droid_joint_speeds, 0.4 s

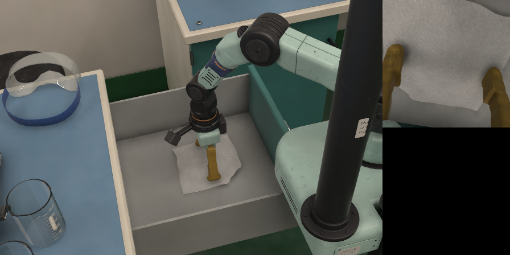R joints -47 67 80 0 33 -43, 299 254 18, 0 0 -100, 100 0 0, 98. Torso joints 580. Camera -449 408 889, 70 -11 -71, -23 -97 -7

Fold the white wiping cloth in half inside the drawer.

[0.00, 0.02, 0.00, 0.00, -0.02, 0.00, 0.02, 0.000]
